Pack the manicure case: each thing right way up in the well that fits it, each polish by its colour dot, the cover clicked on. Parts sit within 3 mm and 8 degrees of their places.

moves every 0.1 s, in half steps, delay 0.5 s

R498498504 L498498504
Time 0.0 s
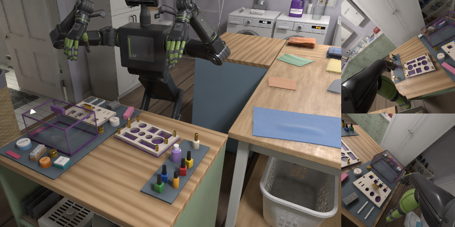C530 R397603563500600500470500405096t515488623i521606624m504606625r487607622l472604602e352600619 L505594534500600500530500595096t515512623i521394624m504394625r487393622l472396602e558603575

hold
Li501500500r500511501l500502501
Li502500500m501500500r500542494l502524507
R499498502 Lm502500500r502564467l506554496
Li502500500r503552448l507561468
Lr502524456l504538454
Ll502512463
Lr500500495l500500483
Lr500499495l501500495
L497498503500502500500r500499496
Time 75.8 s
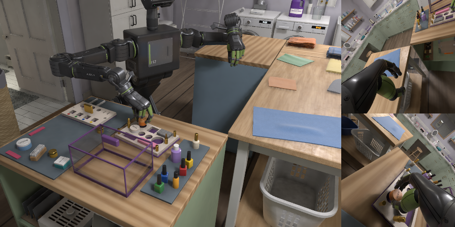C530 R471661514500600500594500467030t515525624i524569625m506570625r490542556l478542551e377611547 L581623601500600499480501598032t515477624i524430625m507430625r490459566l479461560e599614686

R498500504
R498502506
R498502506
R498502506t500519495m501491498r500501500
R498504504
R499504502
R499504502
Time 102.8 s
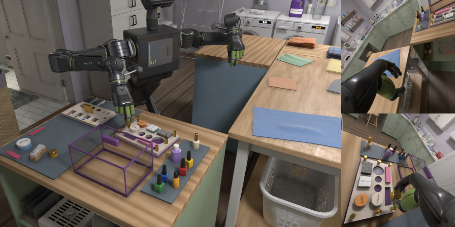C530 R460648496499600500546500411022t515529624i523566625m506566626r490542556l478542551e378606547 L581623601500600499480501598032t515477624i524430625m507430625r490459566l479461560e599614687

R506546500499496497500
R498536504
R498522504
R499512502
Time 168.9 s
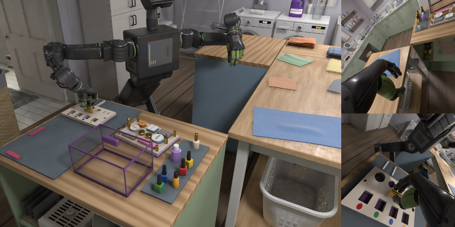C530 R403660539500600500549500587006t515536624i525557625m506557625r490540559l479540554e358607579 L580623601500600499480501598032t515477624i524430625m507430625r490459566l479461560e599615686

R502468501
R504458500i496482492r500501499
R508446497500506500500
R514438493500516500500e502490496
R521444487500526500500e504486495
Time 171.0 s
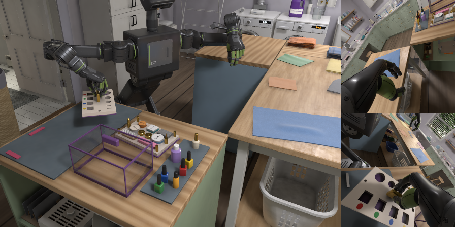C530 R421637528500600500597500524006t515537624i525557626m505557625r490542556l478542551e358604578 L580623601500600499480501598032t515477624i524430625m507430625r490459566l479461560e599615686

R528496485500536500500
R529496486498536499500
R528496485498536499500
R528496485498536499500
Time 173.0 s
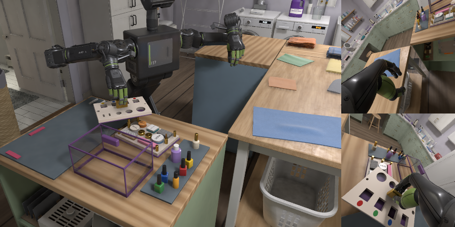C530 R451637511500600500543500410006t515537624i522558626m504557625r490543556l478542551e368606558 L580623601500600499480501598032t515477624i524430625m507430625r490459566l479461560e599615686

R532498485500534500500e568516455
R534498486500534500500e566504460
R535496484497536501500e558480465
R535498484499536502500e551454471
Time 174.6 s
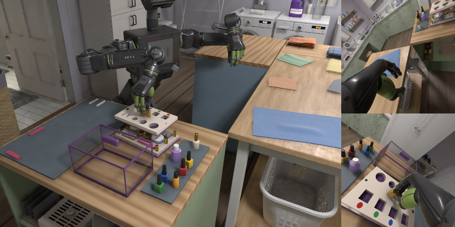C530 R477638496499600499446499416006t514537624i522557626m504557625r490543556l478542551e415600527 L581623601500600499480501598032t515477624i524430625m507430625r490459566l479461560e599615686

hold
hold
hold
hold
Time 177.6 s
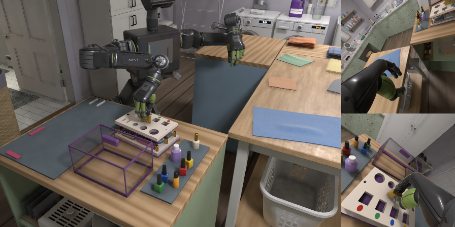C530 R477645496496600497442495419006t513537624i522557625m504558626r490543556l478542551e418594528 L581623601500600499480501598032t515477624i524430625m507430625r490459566l479461560e599615686

hold
R499496502
hold
hold
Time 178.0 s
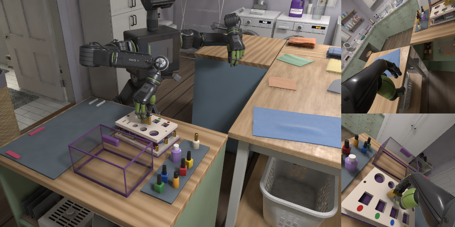C530 R477646496496600497441495419006t513537624i522557625m504558626r490543556l478542551e418593528 L581623601500600499480501598032t515477624i524430625m507430625r490459566l479461560e599615686

hold
R499498502
R499502502
R499506502
R497506501
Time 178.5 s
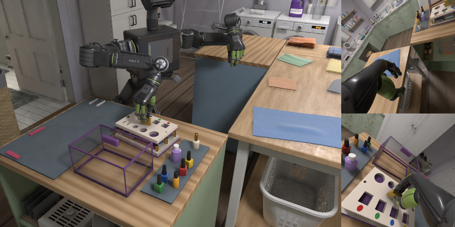C530 R477647496496600497441495419006t513537624i522557625m504558626r490543556l478542551e418593528 L581623601500600499480501598032t515477624i524430625m507430625r490459566l479461560e599615686

R497506501
R497504501
R499502502
R497502503
R497502503
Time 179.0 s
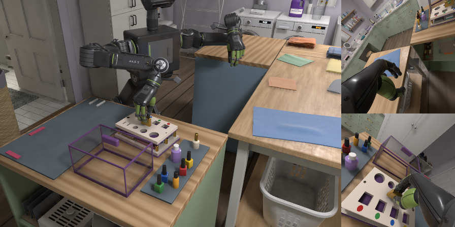C530 R477648496496600497442495419006t513537624i522557625m504558626r490543556l478542551e418593528 L581623601500600499480501598032t515477624i524430625m507430625r490459566l479461560e599615686

R497502501
R497504501t503531484m501484491
R497506501
R497496501
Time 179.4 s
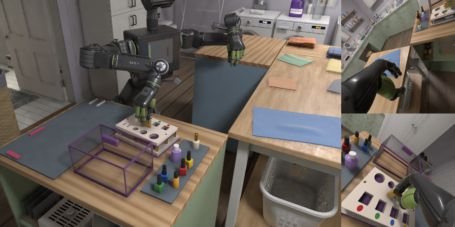C530 R477650495496600497442495419006t513537624i522557625m504558626r490543556l478542551e419594528 L581623601500600499480501598032t515477624i524430625m507430625r490459566l479461560e599615686

Rt503531485i498483493m499485493
R500498500
hold
hold
hold
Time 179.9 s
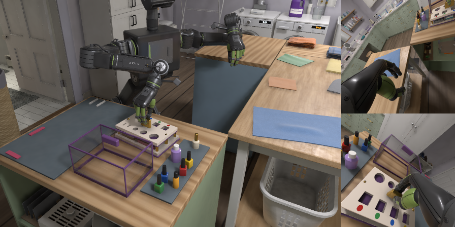C530 R477650496496600496441495419006t513537624i522557625m506557625r490543556l478542551e418594527 L581623601500600499480501598032t515477624i524430625m507430625r490459566l479461560e599615686

Rt501521492i499489496m500490495
Rt500505498i500497499m500497499
Rt500499500i500502500m500501500
Rt500497500i499504500m499504500
Rt500494500i500507500m500507500r500500501l500500501
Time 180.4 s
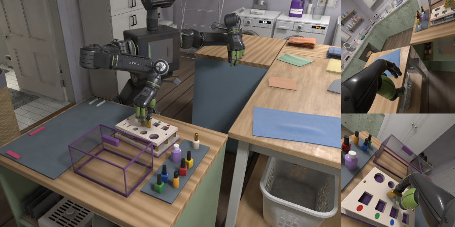C530 R477650495496600497441495419006t514536624i522557626m506558626r490543556l478542551e419594527 L581623601500600499480501598032t515477624i524430625m507430625r490459566l479461560e599615686

Rt501489500i501511500m500511499r500498503l500499503
Rt501491500i502508500m500507500r500497504l501497504
Rt501496500i501504500r500497504l500499504
Ri501500500r500499506l500499502
Rl500500502
R497496501
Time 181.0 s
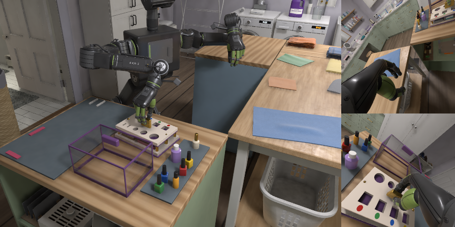C530 R477650495496600497442495419014t513533624i521561626m506562626r490543556l478542551e419594527 L581623601500600499480501598032t515477624i524430625m507430625r490459566l479461560e599615686

R497490501r500500502l501500502
R498480504
R498468504r500500501l500500502e500476506
R499462502l500500502e501466509
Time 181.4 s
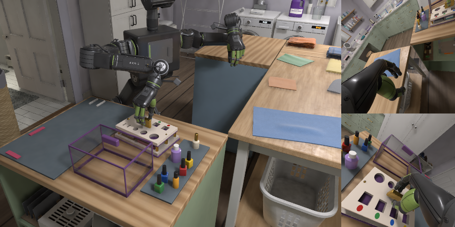C530 R477650495496600497442495419029t514525624i523569626m506569626r490540562l478540555e419594527 L581623601500600499480501598032t515477624i524430625m507430625r490459566l479461560e599615686

R500458500e501468509
R498460499e501472509
R497468501e501474509
R499478502e501480507
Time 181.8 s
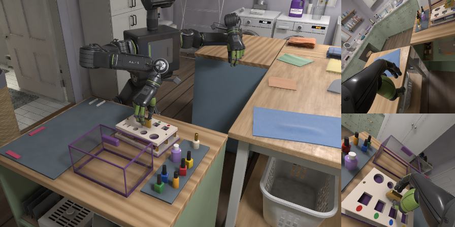C530 R477648496496600497441495419028t515525624i524568626m506569626r490540565l479539557e418594528 L581623601500600499480501598032t515477624i524430625m507430625r490459566l479461560e599615686

hold
R497496501
hold
hold
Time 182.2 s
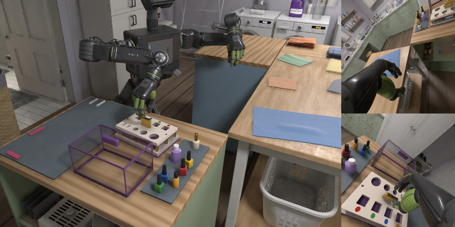C530 R477640496496600497441495419028t515525624i524568626m506569626r490540566l479539559e418587530 L581623601500600499480501598032t515477624i524430625m507430625r490459566l479461560e599615686

B499499498
B494495487
R497498501 B486488470
B479482453
B474479443
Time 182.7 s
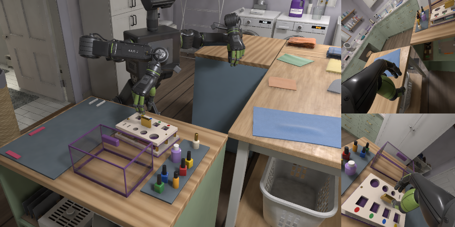C530 R477637496496600497442495419028t515525624i524568626m506569626r490540566l479539559e418584531 L581623601500600499480501598032t515477624i524430625m507430625r490459566l479461560e599615686

B472478442
B475479447
B481484459
B489491475
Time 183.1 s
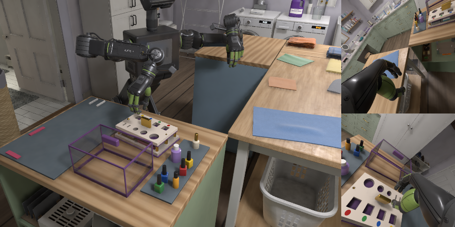C530 R469637496495600497438495422028t515525624i524568626m506569626r490540566l479539559e410584534 L577624597500600499484501599032t515477624i524430625m507430625r490459566l479461560e597615681

hold
hold
hold
hold
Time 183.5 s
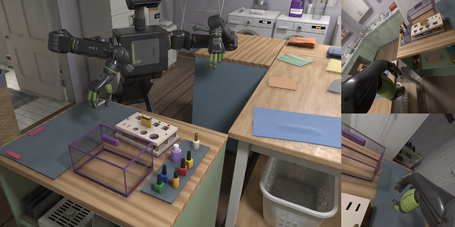C530 R427637504496600497426495433028t515525624i524568626m506569626r490540566l479539559e378584550 L550623584501600499501501600032t515477624i524430625m507430625r490459566l479461560e587615663

hold
hold
hold
hold
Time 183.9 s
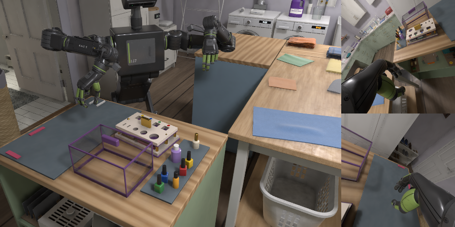C530 R418637506496600498423495437028t515525624i524568626m506569626r490540566l479539559e371584555 L545623582500600499506501600032t515477624i524430625m507430625r490459566l479461560e584615659

hold
hold
R492498499
R483500493500498500500
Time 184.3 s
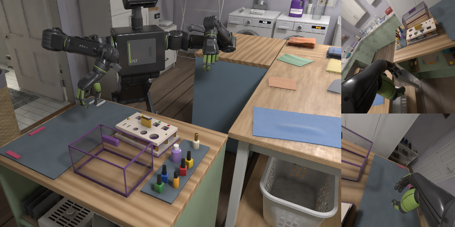C530 R418637506496600498423495437028t515525624i524568626m506569626r490540566l479539559e370584555 L545623582500600499506501600032t515477624i524430625m507430625r490459566l479461560e584615659

R476500486501496498500
R467502480501494498500
R457504474501492498500
R448504468501490498500
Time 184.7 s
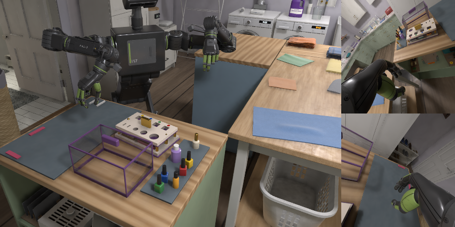C530 R418637506495600498423495437028t515525624i524568626m506569626r490540566l479539559e371584555 L545623581500600499506501600032t515477624i524430625m507430625r490459566l479461560e584615659

R440506462501490498500
R431508457501488498500e464514520
R430508454501486498500
R429508456499486497500
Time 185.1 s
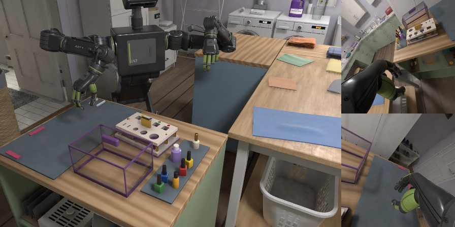C530 R414638503496600498425496434028t515525624i524568626m506569626r490540566l479539559e367586556 L545623581500600499506501600032t515477624i524430625m507430625r490459566l479461560e584615659

R429514456499488497500
R432518455501488498500
R433522453501488498500
R432526450498490499500e491514505
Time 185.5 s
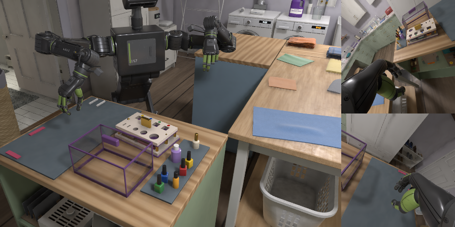C530 R401640494498600500430498428028t515525624i524568626m506569626r490540566l479539559e359590560 L545623581500600499506501600032t515477624i524430625m507430625r490459566l479461560e584615659

R435532452498490499500e498512499
R439538453498490499500e502516494
R441540454498490499500
R445538456497492501500
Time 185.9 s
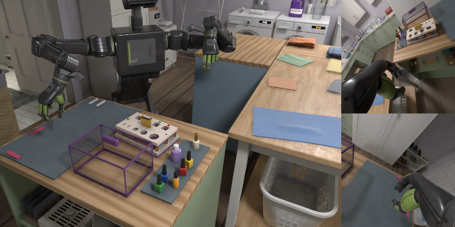C530 R386643484500600500438500422028t515525624i524568626m506569626r490540566l479539559e353594563 L545623581500600499506501600032t515477624i524430625m507430625r490459566l479461560e584615659

R451534461497492501500
R462530467498494499500
R468522472498496499500
R473516476498496499500
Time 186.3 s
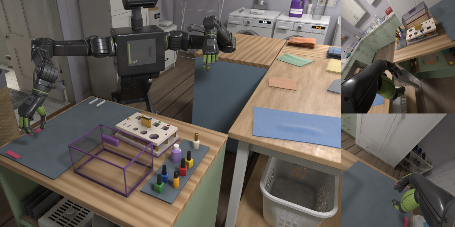C530 R371651472500600501444501417028t515525624i524568626m506569626r490540566l479539559e352598563 L545623581500600499506501600032t515477624i524430625m507430625r490459566l479461560e584615659

R483510482500496500500
R489508491499498502500
R495502496
hold
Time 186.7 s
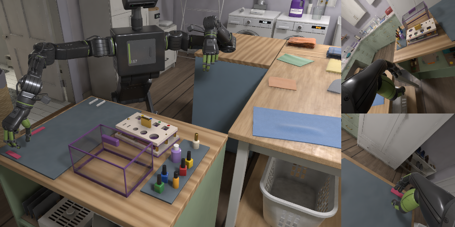C530 R360659463500600501449501414028t515525624i524568626m506569626r490540566l479539559e355602559 L545623581500600499506501600032t515477624i524430625m507430625r490459566l479461560e584615659

hold
hold
hold
hold
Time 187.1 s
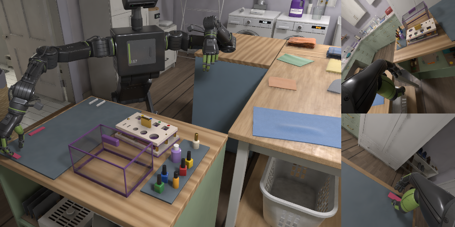C530 R355663459500600501452501412028t515525624i524568626m506569626r490540566l479539559e359605556 L545623581500600499506501600032t515477624i524430625m507430625r490459566l479461560e584615659

hold
R501496503
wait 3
Rt501496501i500506501m500496497
Rt500485502i498518502m499483486
Rt500474502i495527501m500475466
Rt500470499i494527498m500482461
Rt500476497i494520496m501492466
Rm501498484
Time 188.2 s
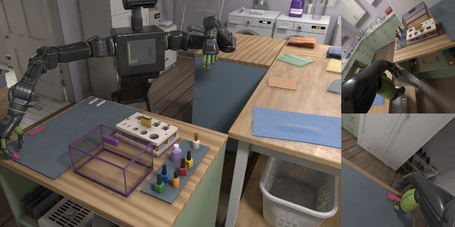C530 R355663459500600500452500412028t515525624i524568626m506569626r490540566l479539559e359605556 L545623581500600499506501600032t515477624i524430625m507430625r490459566l479461560e584615659

Rm501498493
Rm500500496
Rm500501497
hold
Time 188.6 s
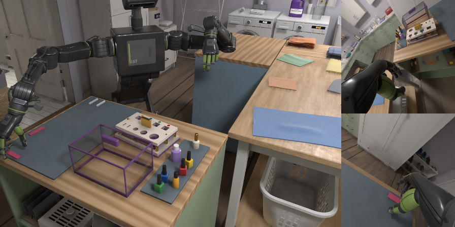C530 R355663459500600500452500412054t515501626i519595627m505544594r490540566l479539559e359605556 L545623581500600499506501600032t515477624i524430625m507430625r490459566l479461560e584615659

hold
hold
hold
hold
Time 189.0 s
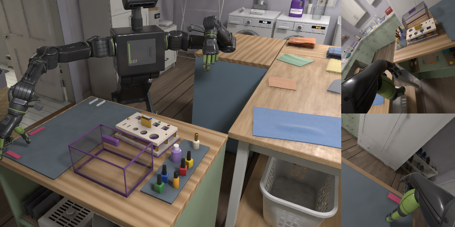C530 R355663459500600500452500412071t515488623i516605624m506542576r490540566l479539559e359605556 L545623581500600499506501600032t515477624i524430625m507430625r490459566l479461560e584615659

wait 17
R503500503t500510502i499494502
R503506503t500515502i499489502
R499510502t500516499i499488501
R500510500t500512494i500489498
R502512501t500510487i500491492
R501512503t501510484i501488483
R501508503t501510488i501489484
R501506503t501513493i501490490
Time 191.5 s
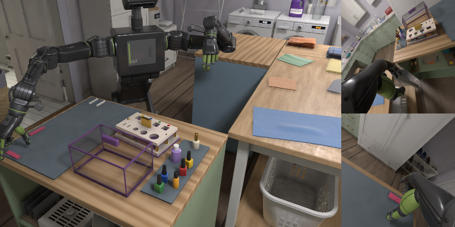C530 R355663459500600500452500412061t515496624i515600626m506543574r490540566l479539559e359605556 L545623581500600499506501600032t515477624i524430625m507430625r490459566l479461560e584615659

R501502503498498499500t501510498i501490497
Rt501505499i501495499
R499496502500500500500t501500500i501495500
Rt500499500i500497500
